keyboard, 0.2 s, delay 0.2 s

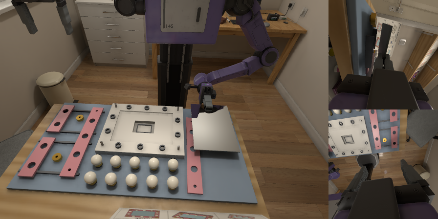R -328 195 529, 0 100 0, -100 0 -2, 94. L 207 516 548, -4 -5 -100, 0 -100 5, 8. Base. Camera 1398, 2 70 72, 100 -3 0

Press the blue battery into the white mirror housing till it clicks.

L> a1 k1 x8
